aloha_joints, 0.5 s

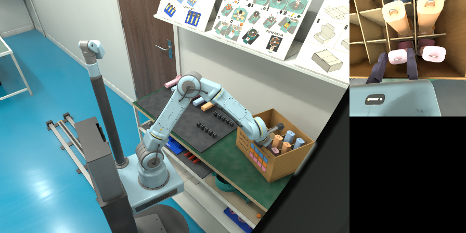R joints 4 29 -40 106 55 49 80, 566 -255 160, 57 2 -82, 3 -100 -1, 45. Torso joints 449. Base. Camera -178 -881 1085, 32 71 -63, 89 -46 -7
[0.068, 0.504, -0.700, 1.845, 0.955, 0.861, 1.405, 0.62, 0.449, 0.000, 0.000, 0.000]

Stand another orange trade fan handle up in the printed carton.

[0.073, 0.506, -0.699, 1.841, 0.955, 0.864, 1.403, 0.57, 0.449, 0.000, 0.000, 0.000]
